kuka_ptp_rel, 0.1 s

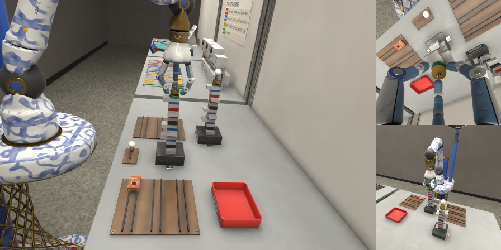R joints -9 14 -1 97 0 69 -20, 486 66 267, 0 0 -100, 88 48 0, 40, tips 0 -28 146, 24 14 146, -24 14 146. Torso joints 581. Base. Camera 441 -706 513, 12 89 -43, 99 -8 10

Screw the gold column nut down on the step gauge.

PTP_REL {A1 1.42, A2 0.06, A3 1.61, A4 -0.02, A5 -0.35, A6 -0.02, A7 -12.51}
GRIP(40.0)
